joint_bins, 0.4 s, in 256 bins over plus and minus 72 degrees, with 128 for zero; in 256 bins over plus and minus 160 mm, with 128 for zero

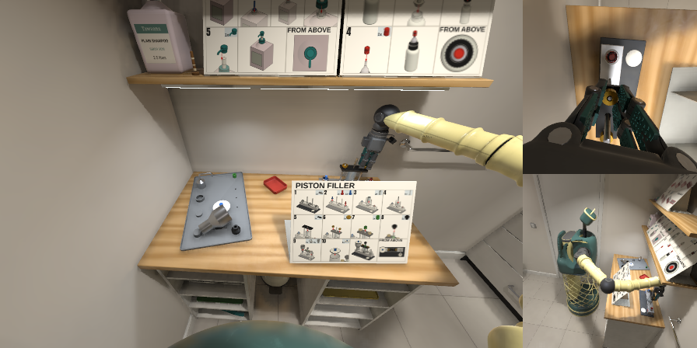R joints 107 55 72 79 100 88 129, 845 -480 171, 0 0 -100, -96 28 0, 22. Torso joints 629. Base. Camera 138 1 641, 79 2 -61, 3 -100 0

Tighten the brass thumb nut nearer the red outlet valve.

129 128 126 128 129 127 157 30 128 128 128 128
